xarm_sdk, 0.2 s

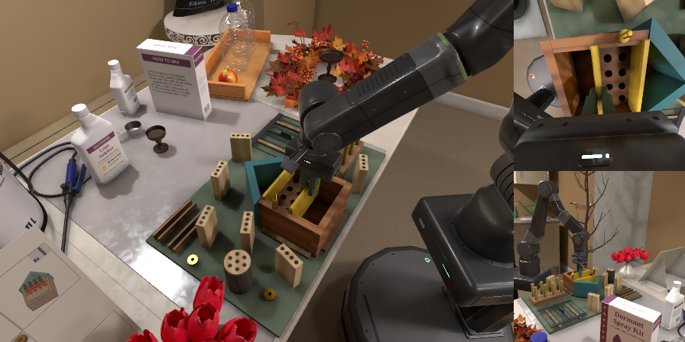R 472 -105 115, 0 0 -100, 78 -63 0, 9. Camera 610 354 671, -3 -69 -73, -100 7 -2
arm.set_servo_cartesian([472.0, -104.5, 115.1, -179.8, 0.0, 51.3])
arm.set_gripper_position(71)

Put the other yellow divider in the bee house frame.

arm.set_servo_cartesian([472.3, -104.2, 108.8, -179.9, -0.1, 51.3])
arm.set_gripper_position(1)
